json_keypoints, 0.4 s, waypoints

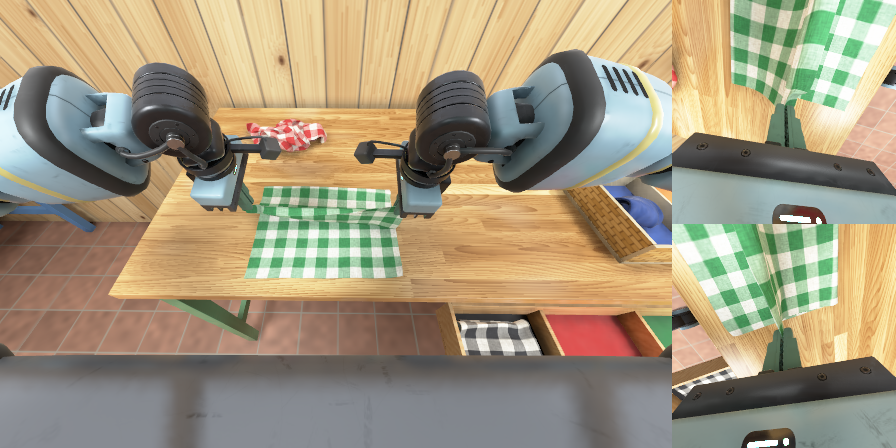R 478 -124 912, 22 -1 -98, 97 -4 22, 2. L 489 176 914, 22 -1 -98, -97 3 -22, 2. Base. Head 0 55. Camera 203 0 1249, 57 0 -82, 0 -100 0
{"right": {"points": [451.4, -122.6, 1028.6, 467.3, -123.3, 909.1, 488.6, -124.1, 914.0]}, "left": {"points": [462.2, 177.1, 1031.5, 477.9, 176.5, 912.0, 499.4, 175.8, 916.9]}, "base": [0.0, 0.0, 0.000], "head": [0.001, 0.960]}

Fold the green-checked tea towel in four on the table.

{"right": {"points": [423.9, -122.0, 996.0, 435.4, -122.6, 876.1, 455.3, -123.4, 879.7]}, "left": {"points": [434.3, 176.9, 999.3, 446.5, 176.2, 879.5, 466.1, 175.6, 883.2]}}
